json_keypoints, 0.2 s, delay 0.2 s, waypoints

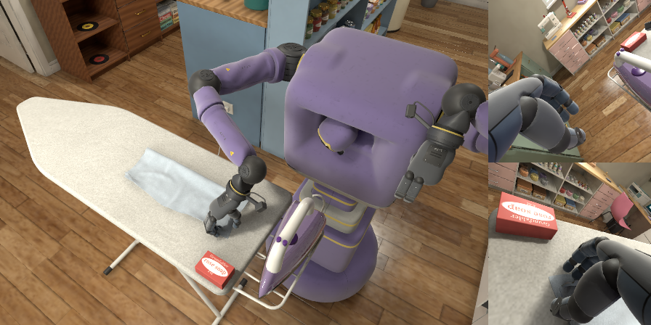R 588 -158 900, -2 11 -99, 77 -63 -8, 40, tips 17 12 105, 26 68 106, 7 68 106. L 412 202 1139, 0 0 -100, -100 0 0, 21, tips 17 -22 106, 26 -58 106, 7 -58 106. Camera 976 160 1713, -56 -37 -74, -55 83 0
{"right": {"points": [590.0, -170.7, 1019.1, 564.6, -138.7, 902.3, 610.9, -176.9, 897.3], "thumb": [17.1, 12.4, 105.3], "index": [26.3, 68.3, 106.4], "middle": [7.2, 68.3, 106.4]}, "left": {"points": [411.8, 201.7, 1258.9, 391.3, 201.9, 1138.9, 432.1, 202.0, 1138.9], "thumb": [17.1, -21.9, 106.1], "index": [26.3, -58.4, 106.2], "middle": [7.2, -58.4, 106.2]}}

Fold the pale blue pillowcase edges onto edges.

{"right": {"points": [583.5, -170.0, 1019.1, 558.2, -138.4, 902.2, 604.0, -176.7, 897.3], "thumb": [17.0, 12.7, 105.4], "index": [26.3, 68.0, 106.5], "middle": [7.2, 69.1, 106.2]}, "left": {"points": [411.8, 202.3, 1258.5, 391.5, 202.5, 1138.5, 431.8, 202.6, 1138.5], "thumb": [16.8, -22.7, 105.8]}}
